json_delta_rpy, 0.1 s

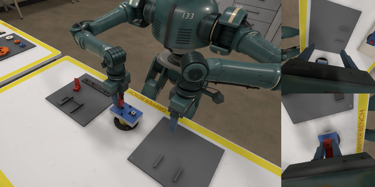R 429 -45 904, 0 0 -100, -100 0 0, 24. L 429 225 982, 1 0 -100, 100 0 1, 85. Base. Camera 825 345 1459, -60 -42 -68, -59 80 3

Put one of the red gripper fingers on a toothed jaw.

{"right": {"position": {"x": -0.1, "y": 0.2, "z": -0.5}, "grip": 0.00}}
